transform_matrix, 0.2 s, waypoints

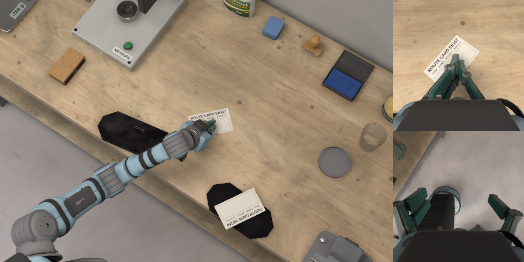R 551 -212 920, 0 0 -100, 0 -100 0, 120. L 541 481 927, 49 42 -76, 65 -76 0, 0. Camera 400 -216 2759, 5 35 -93, 98 -19 -2
right matrix: 1.000 0.000 0.000 0.551 0.000 -1.000 -0.001 -0.212 0.000 0.001 -1.000 0.920; gripper: 0.120
left matrix: 0.582 0.646 0.494 0.541 0.489 -0.763 0.422 0.481 0.650 -0.004 -0.760 0.927; gripper: 0.000

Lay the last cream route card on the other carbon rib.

right matrix: 1.000 0.000 -0.001 0.552 0.000 -1.000 0.000 -0.212 -0.001 0.000 -1.000 0.919
left matrix: 0.604 0.646 0.467 0.535 0.509 -0.763 0.398 0.447 0.613 -0.003 -0.790 0.917
